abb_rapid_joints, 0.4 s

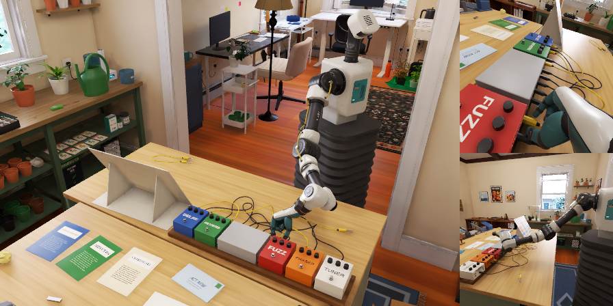R joints 28 35 51 -7 -94 140, 383 -667 46, 24 -30 -92, -88 -46 -7, 10, tips 15 29 125, 15 64 126, 7 44 70, -10 41 62, -22 40 58. Torso joints 430. Base. Camera 1299 -1405 1051, -76 43 -48, 49 87 0
MoveAbsJ [28.2,35.4,51.2,-7.0,-93.5,139.8], vmax, fine, tool0;
g_MoveTo 9.9;
Set_thumb [15.4,29.1,124.7];
Set_index [14.9,64.4,125.8];
Set_middle [6.7,43.5,70.0];
Set_ring [-10.2,41.4,62.4];
Set_little [-22.1,39.7,57.5];
Set_torso [430.0];
Set_base [0.0,0.0,0.0];

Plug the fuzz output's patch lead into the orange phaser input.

MoveAbsJ [22.7,36.8,62.9,-4.2,-99.6,139.3], vmax, fine, tool0;
g_MoveTo 9.2;
Set_thumb [15.2,29.4,125.0];
Set_index [14.7,63.8,125.8];
Set_middle [6.2,43.4,72.6];
Set_ring [-10.2,41.4,65.3];
Set_little [-21.9,39.8,58.0];
